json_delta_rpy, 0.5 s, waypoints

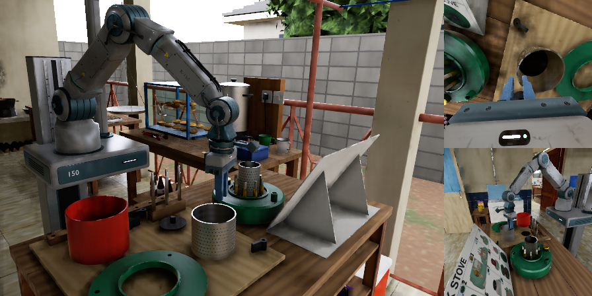R 618 149 943, 0 0 -100, 38 -92 0, 18. Camera 1156 -417 1279, -67 70 -26, 72 69 2

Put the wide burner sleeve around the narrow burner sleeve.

{"arm": {"position": {"x": 0.3, "y": 0.8, "z": -11.2}, "rotation": {"roll": 0.1, "pitch": 0.2, "yaw": 0.0}}}
